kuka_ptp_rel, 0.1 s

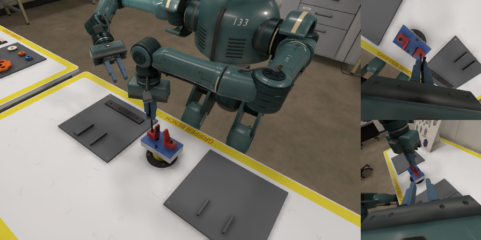R joints 75 88 -77 126 -50 40 -50, 398 -204 1021, 34 80 -50, 92 -39 0, 25. L joints 92 7 -86 88 -88 94 -73, 428 -44 964, 0 0 -100, 45 -89 0, 4. Torso joints 360. Base. Camera 825 345 1459, -60 -42 -68, -59 80 3

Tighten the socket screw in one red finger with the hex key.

L: PTP_REL {A1 -0.06, A2 0.01, A3 0.06, A4 0.03, A5 -0.10, A6 0.01, A7 -7.74}
L: GRIP(0.4)
